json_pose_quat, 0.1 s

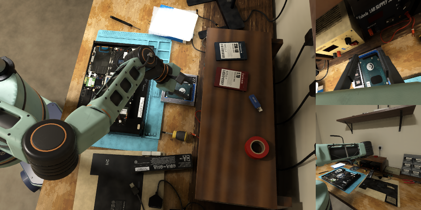R 377 612 65, 49 49 -72, 55 -81 -17, 47. Camera 674 284 962, -33 21 -92, 61 79 -4
{"arm": {"position": [0.377, 0.612, 0.065], "rotation": [0.183, -0.895, -0.243, -0.326], "gripper": 0.047}}

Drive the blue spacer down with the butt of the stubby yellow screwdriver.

{"arm": {"position": [0.386, 0.596, 0.066], "rotation": [0.224, -0.937, -0.111, -0.243]}}
